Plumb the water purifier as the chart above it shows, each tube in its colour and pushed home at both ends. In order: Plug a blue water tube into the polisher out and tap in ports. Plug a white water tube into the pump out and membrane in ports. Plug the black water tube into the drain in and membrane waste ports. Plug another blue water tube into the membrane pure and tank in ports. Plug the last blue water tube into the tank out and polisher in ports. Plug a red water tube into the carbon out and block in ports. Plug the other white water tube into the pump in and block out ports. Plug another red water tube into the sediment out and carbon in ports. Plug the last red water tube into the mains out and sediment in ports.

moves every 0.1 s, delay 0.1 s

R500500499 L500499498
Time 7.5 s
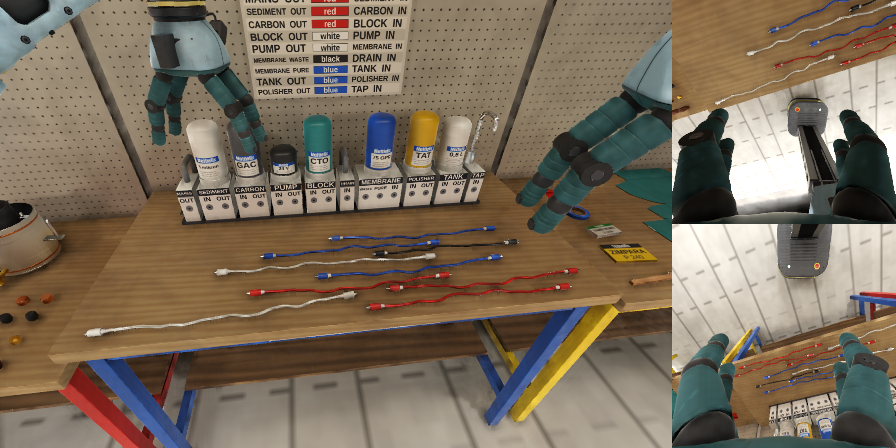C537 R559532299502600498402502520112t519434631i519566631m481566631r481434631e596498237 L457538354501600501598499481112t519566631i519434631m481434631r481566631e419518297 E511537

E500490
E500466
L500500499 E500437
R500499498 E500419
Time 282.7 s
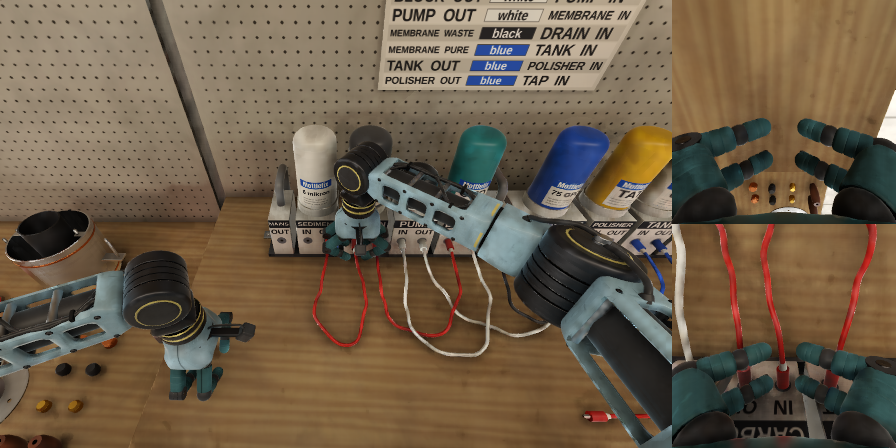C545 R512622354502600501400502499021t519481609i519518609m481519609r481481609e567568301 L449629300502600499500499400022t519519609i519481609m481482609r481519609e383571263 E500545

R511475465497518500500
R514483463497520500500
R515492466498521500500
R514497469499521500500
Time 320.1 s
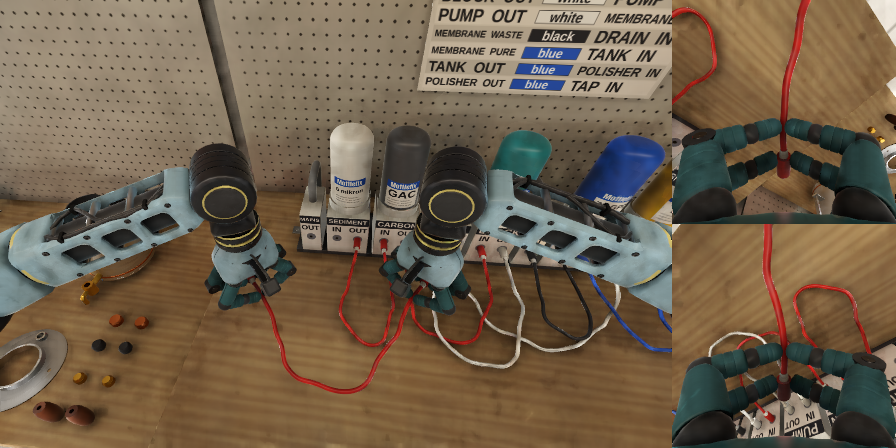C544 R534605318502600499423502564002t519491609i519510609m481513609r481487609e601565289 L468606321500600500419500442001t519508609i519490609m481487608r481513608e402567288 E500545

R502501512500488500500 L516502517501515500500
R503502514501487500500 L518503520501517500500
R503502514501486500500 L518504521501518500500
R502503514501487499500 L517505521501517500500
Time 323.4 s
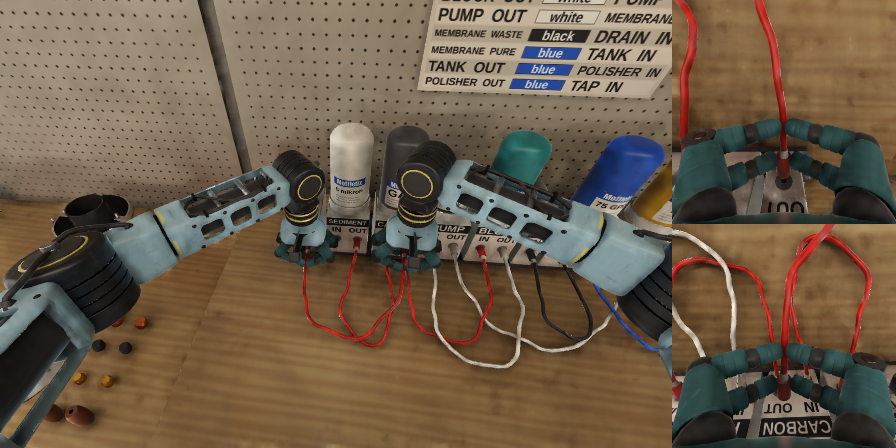C545 R533616341502600501401502515002t519491609i519510609m481513609r481487609e592567294 L484628354499600502400499510001t519508609i519490609m481487608r481513608e429570299 E500545

L500500505
L500500505
L500500505
L500499503
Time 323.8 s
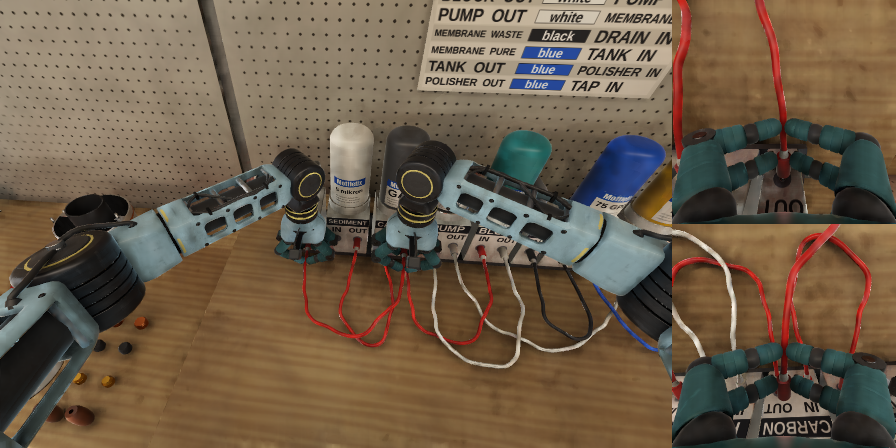C545 R533616341502600501401502515002t519491609i519510609m481513609r481487609e592567294 L484628356499600501400499510001t519508609i519490609m481487608r481513608e431570299 E500545

L500499502
hold
hold
hold
hold
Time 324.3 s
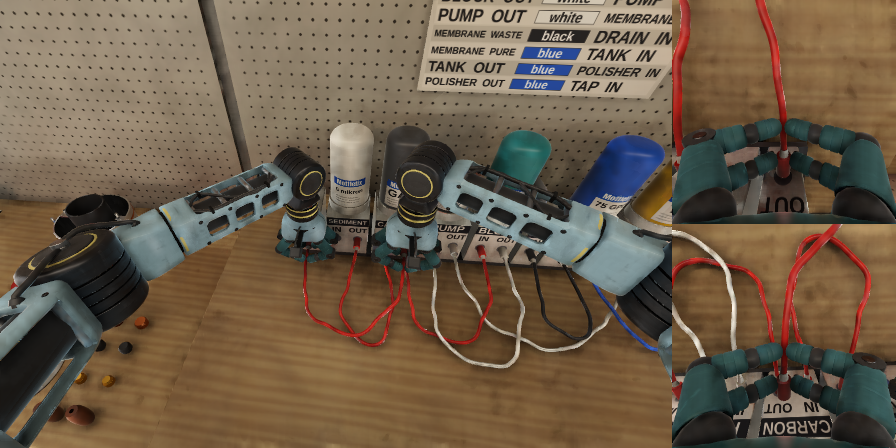C544 R533616342502600501401502515002t519491609i519510609m481513609r481487609e592567294 L484628357499600502401499510001t519508609i519490609m481487608r481513608e432570300 E500545

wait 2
L499500501
L500500502
L500500503
L500500504
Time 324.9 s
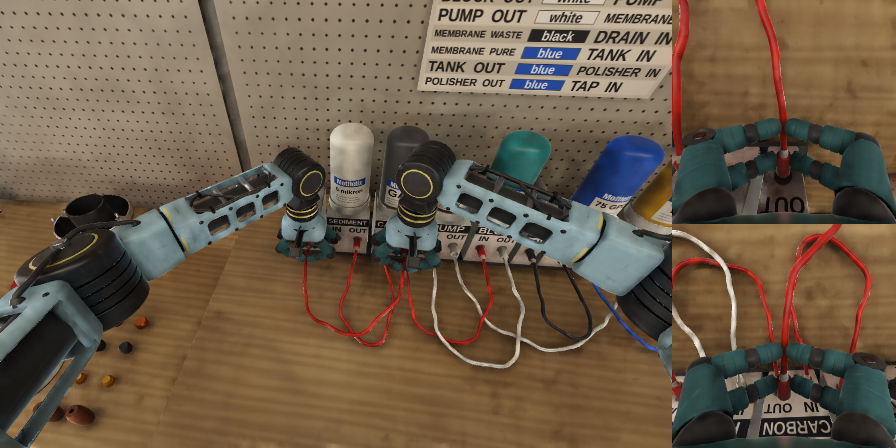C544 R533616342502600501401502515002t519491609i519510609m481513609r481487609e592567294 L485628358499600502401499510001t519508609i519490609m481487608r481513608e432570300 E500545

L500500504
L500500505
L501499506m500503499
L501499507
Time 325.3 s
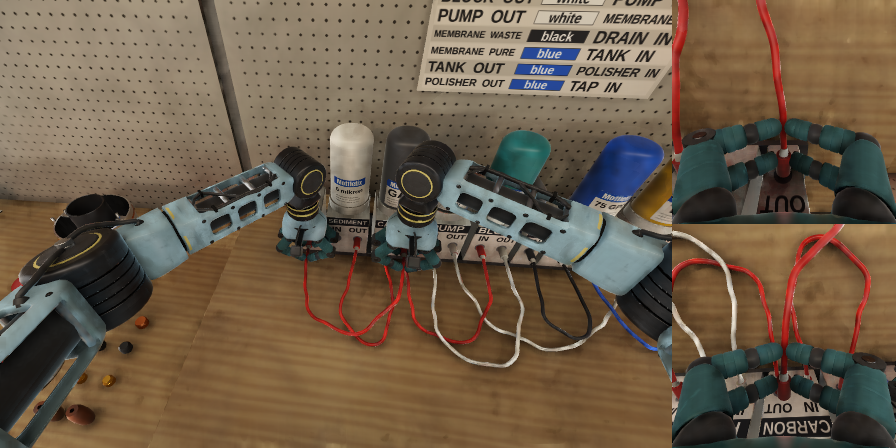C544 R533616342502600501401502515002t519491609i519510609m481513609r481487609e592567295 L485628359499600502401499510001t519508609i519490609m481487608r481513608e433570300 E500545

L501498507
L501499507
hold
hold
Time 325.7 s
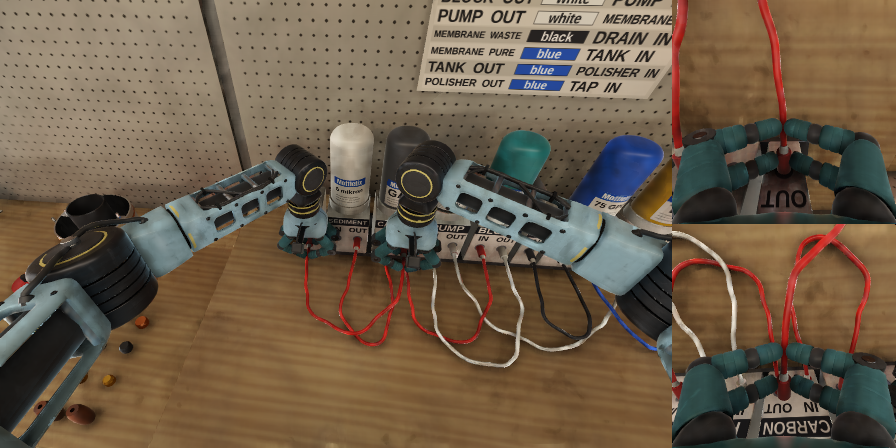C544 R533616342502600501401502515002t519491609i519510609m481513609r481487609e592567295 L485628360499600502401499510001t519508609i519490609m481487608r481513608e435570301 E500545

hold
Li500505497m500503499r500496499
Li500504497r500497499
hold
Li500505497r500496498
Lt500497498m500504498
Li500506496r500495498
Li500504497m500503499r500497499
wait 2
